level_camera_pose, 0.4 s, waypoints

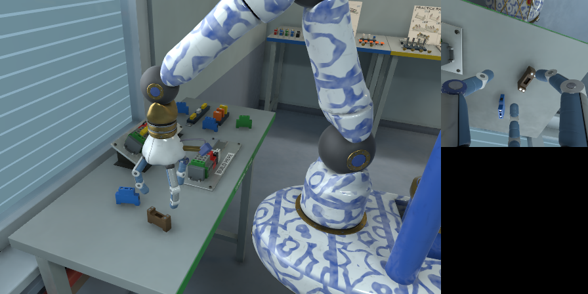R -107 469 616, 0 100 1, -56 1 -83, 81, tips 0 -48 147, 42 24 147, -42 24 147. Base. Camera 551, 2 49 87, 100 -4 0
R473617404500600501444501417081t500500500i500500500m500500500 B500500500

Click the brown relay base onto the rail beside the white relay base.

R472618402500600501444500417081
